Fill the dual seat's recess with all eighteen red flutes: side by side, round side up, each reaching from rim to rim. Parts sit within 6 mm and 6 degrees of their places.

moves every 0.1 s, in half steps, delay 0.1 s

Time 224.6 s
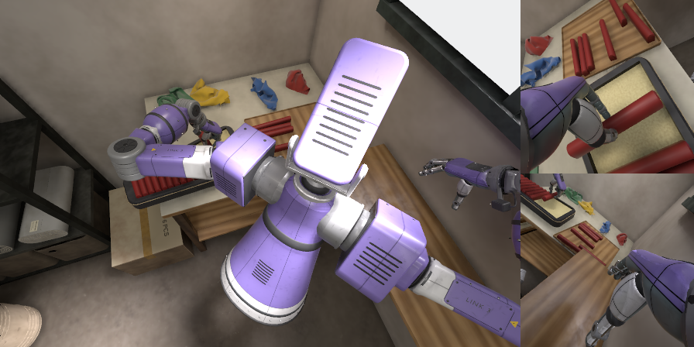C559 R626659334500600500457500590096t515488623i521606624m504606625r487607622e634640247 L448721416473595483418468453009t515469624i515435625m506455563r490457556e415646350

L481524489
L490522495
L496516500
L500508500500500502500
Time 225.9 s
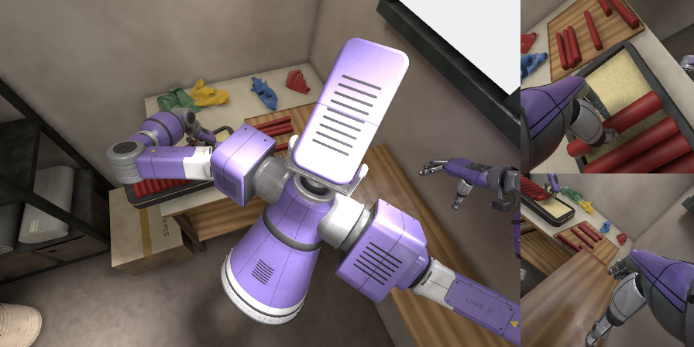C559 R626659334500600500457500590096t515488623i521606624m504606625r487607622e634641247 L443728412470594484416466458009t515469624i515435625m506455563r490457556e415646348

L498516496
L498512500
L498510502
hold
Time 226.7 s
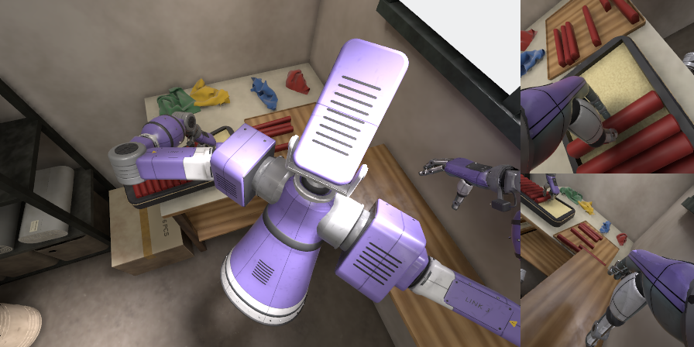C559 R626659334500600500457500590096t515488623i521606624m504606625r487607622e635641247 L442732412470594485417466456009t515469624i515435625m506455563r490457556e415648348

L500498500496500506500t501495499i501506499
L502498500493500512500t500498500i500502500
L504498502493500516500t500501500i500499500
L504498500493500516500t500501500i500499500
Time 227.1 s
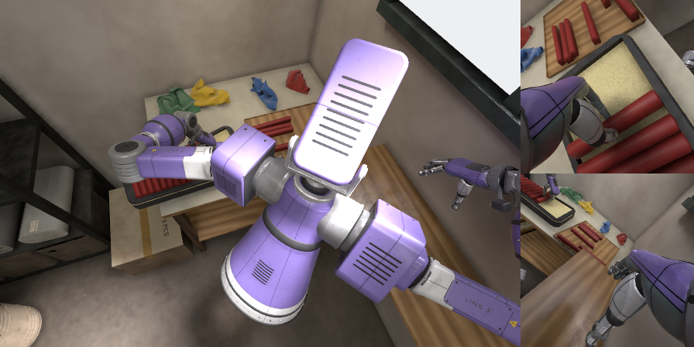C559 R626659334500600500457500590096t515488623i521606624m504606625r487607622e635641247 L442732412467593483418462456009t515470624i515435625m506455563r490457556e415646350

Lt500502500i500498500
L500500500498500504500t500505500i500496500m500500502r500501502
Lt500505500i500497500m500501506r500501505
Lt500504500r500501505
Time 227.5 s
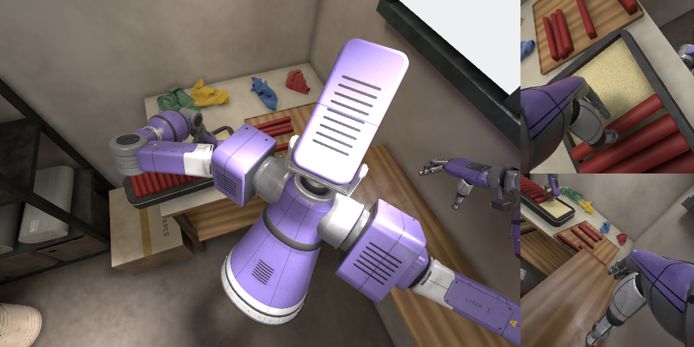C559 R626659334500600500457500590096t515488623i521606624m504606625r487607622e635641247 L442731412460589480421455458013t515472624i515432625m506455563r490458556e415645353

Lm500500506r500501506
L498500500m500500502r500501505
L496500498m500500502r500501504
L494500496m500500502
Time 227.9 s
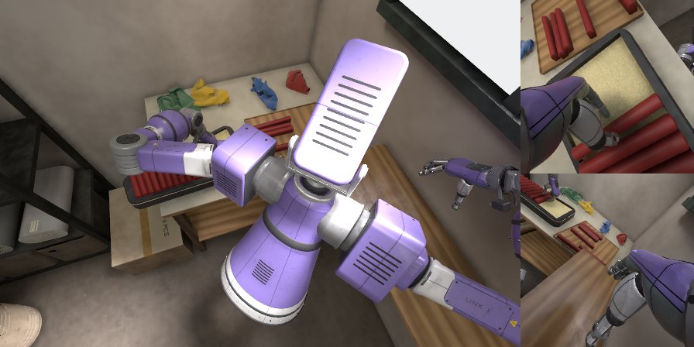C559 R626659334500600500457500590096t515488623i521606624m504606625r487607622e635641247 L442731412460589479421455458017t515476624i515430625m507456570r490459564e415645353

L492500494r500500501
L492500494m500500502r500500501
L492500496m500500502
L492500496m500500502
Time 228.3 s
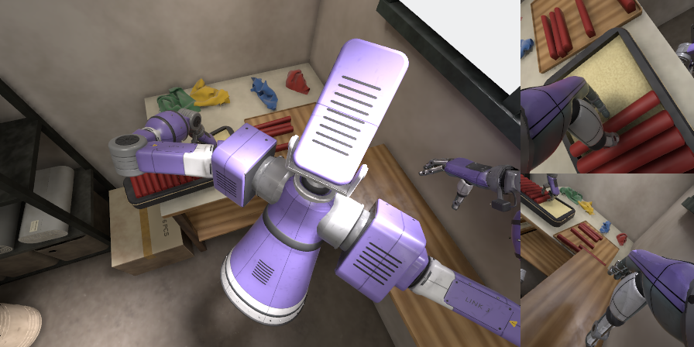C559 R626659334500600500457500590096t515488623i521606624m504606625r487607622e635641247 L440731411460589479421455458017t515476624i515430625m507457572r490460566e415644352

L492502496
L492502496
L494500498
hold
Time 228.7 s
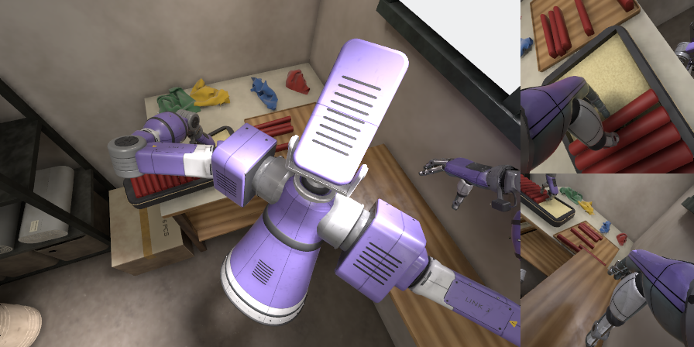C559 R626659334500600500457500590096t515488623i521606624m504606625r487607622e635641247 L439731410460589479421455458017t515476624i515430625m507457574r490460566e415644351

hold
hold
L502498500
L504492502
L506484502e500504496
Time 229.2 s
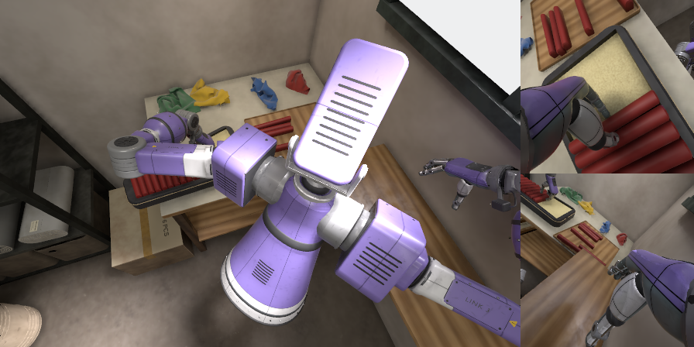C559 R626659334500600500457500590096t515488623i521606624m504606625r487607622e635641247 L439731410460589479421455458017t515476624i515430625m507457574r490460566e415644351

L508476504
L515470511500498498500
L529466520500494498500
L546474537502484494500
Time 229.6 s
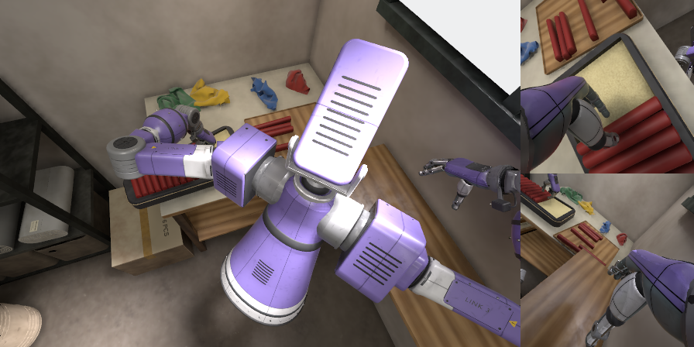C559 R626659334500600500457500590096t515488623i521606624m504606625r487607622e635641247 L441726411461590479421456457017t515476624i515430625m507457574r490460566e415644350

L559486549504472492500e502512542
L571496558507466490500
L577498560507466490500
L581498561509466490500e510514565
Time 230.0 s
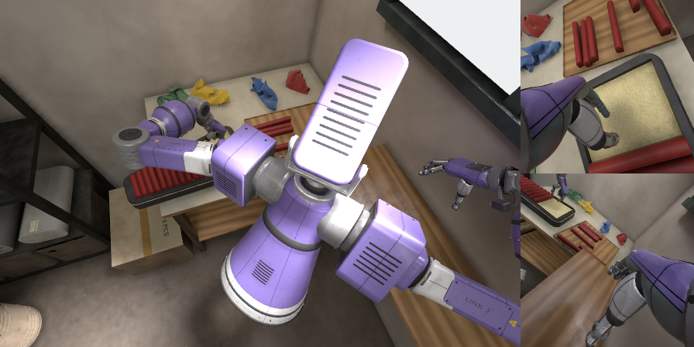C559 R626659334500600500457500590096t515488623i521606624m504606625r487607622e635641247 L455723422470592475429461441017t515476624i515430625m507457574r490460566e415645359

L579498558508466492500
L581496559510466493500
L579496554510466493500e523512563
Re502506502 L579494550510466493500
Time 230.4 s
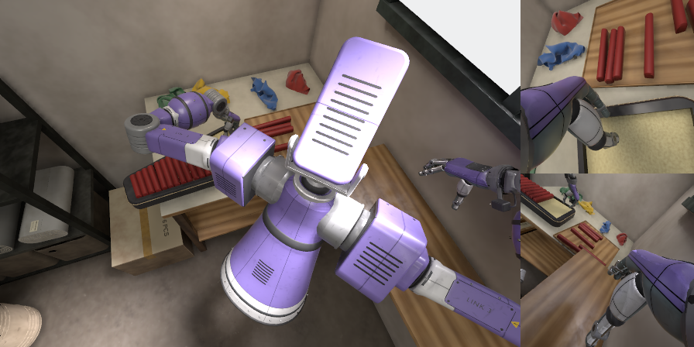C559 R626659334500600500457500590096t515488623i521606624m504606625r487607622e634641247 L474722435483595475446470421017t515476624i515430625m507457574r490460566e420648376

L578496546510466495500
L574494544512466495500
L572500540512466495500
L572498534512466495500
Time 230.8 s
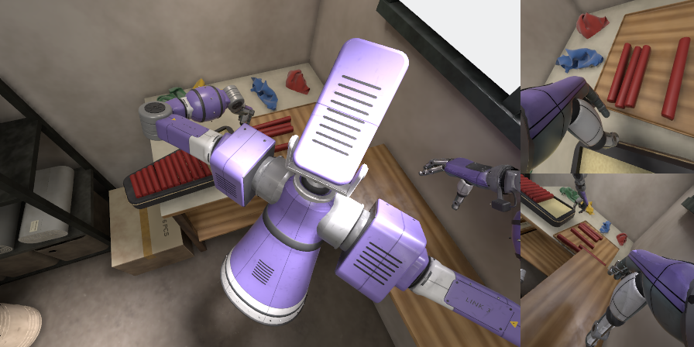C559 R626659334500600500457500590096t515488623i521606624m504606625r487607622e634641247 L488722444491597479463477410017t515476624i515430625m507457574r490460566e424648387

L572500530510466497500
L569502528512466497500
L565502528512466497500
L559500521512466499500
